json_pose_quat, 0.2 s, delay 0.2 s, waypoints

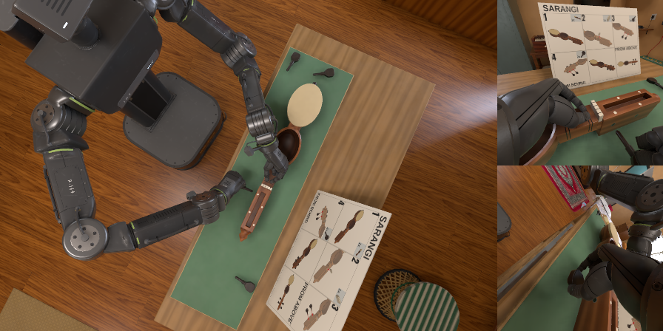R 512 -99 55, 25 3 -97, -12 99 -1, 15, tips 13 20 104, 13 57 105, 5 37 54, -8 36 48, -18 34 44. L 600 -26 89, 9 -64 -76, -99 -13 -1, 0, tips 15 -32 104, 14 -47 105, 5 -37 63, -8 -34 55, -18 -33 50. Base. Camera 578 -95 1095, -6 7 -100, 84 55 -1
{"right": {"position": [0.512, -0.099, 0.055], "rotation": [0.126, -0.061, 0.990, 0.005], "gripper": 0.015, "thumb": [0.013, 0.020, 0.104], "index": [0.013, 0.057, 0.105], "middle": [0.005, 0.037, 0.054], "ring": [-0.008, 0.036, 0.048], "little": [-0.018, 0.034, 0.044]}, "left": {"position": [0.600, -0.026, 0.089], "rotation": [0.224, 0.706, -0.619, 0.263], "gripper": 0.000, "thumb": [0.015, -0.032, 0.104], "index": [0.014, -0.047, 0.105], "middle": [0.005, -0.037, 0.063], "ring": [-0.008, -0.034, 0.055], "little": [-0.018, -0.033, 0.050]}, "base": [0.000, 0.000, 0.000]}

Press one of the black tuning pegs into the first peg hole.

{"right": {"position": [0.513, -0.098, 0.054], "rotation": [0.123, -0.068, 0.990, 0.009], "gripper": 0.001, "thumb": [0.013, 0.027, 0.103], "index": [0.013, 0.051, 0.105], "ring": [-0.008, 0.036, 0.047], "little": [-0.018, 0.035, 0.044]}, "left": {"position": [0.599, -0.029, 0.079], "rotation": [0.225, 0.709, -0.616, 0.260], "gripper": 0.001, "thumb": [0.013, -0.038, 0.102], "index": [0.014, -0.041, 0.103], "middle": [0.005, -0.037, 0.058], "ring": [-0.008, -0.034, 0.052], "little": [-0.017, -0.033, 0.046]}}
